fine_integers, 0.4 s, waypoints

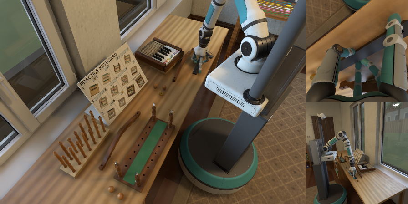R 437 -182 14, 1 0 -100, 93 38 1, 25, tips 0 -22 145, 101 -33 139, 8 18 143, -8 18 144, -102 -33 138. Base. Camera -159 909 1017, 44 -45 -77, -71 -70 0
43718,-18163,1402,17513,26021,57,2457,0,-2166,14483,10138,-3303,13888,778,1804,14313,-782,1792,14375,-10201,-3299,13785,0,0,0

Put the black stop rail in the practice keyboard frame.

43987,-18017,5382,17635,25959,50,949,0,297,12899,9953,-3266,13957,693,-108,13463,-585,-313,13283,-9135,-2982,14404,5,1,0
